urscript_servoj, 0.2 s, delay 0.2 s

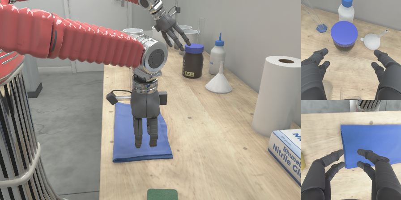R joints 98 58 -113 92 -81 69 123, 517 -356 964, 0 12 -99, 4 99 12, 32, tips 18 -24 147, 18 24 146, -18 24 147, -18 -24 146. L joints 99 30 -107 74 -108 55 -26, 743 207 1068, 58 0 -82, 16 -98 12, 114, tips 18 65 146, 18 -65 147, -18 -65 147, -18 65 146. Torso joints 516. Camera 443 -933 1353, 14 89 -44, 99 -15 1
servoj([1.7042, 1.0201, -1.9658, 1.6125, -1.4149, 1.1961, 2.1446]) # right
rq_move(190) # right
set_thumb([0.018, -0.024, 0.147]) # right
set_index([0.018, 0.024, 0.146]) # right
set_middle([-0.018, 0.024, 0.147]) # right
set_ring([-0.018, -0.024, 0.146]) # right
servoj([1.7280, 0.5320, -1.8688, 1.2881, -1.8815, 0.9558, -0.4482]) # left
rq_move(24) # left
set_thumb([0.018, 0.065, 0.146]) # left
set_index([0.018, -0.065, 0.147]) # left
set_middle([-0.018, -0.065, 0.147]) # left
set_ring([-0.018, 0.065, 0.146]) # left
set_torso([0.516])

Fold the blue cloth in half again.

servoj([1.7038, 1.0211, -1.9652, 1.6133, -1.4153, 1.1959, 2.1450]) # right
set_index([0.018, 0.023, 0.147]) # right
set_ring([-0.018, -0.023, 0.147]) # right
servoj([1.7292, 0.5754, -1.9147, 1.2414, -1.9134, 0.8348, -0.6797]) # left
rq_move(23) # left
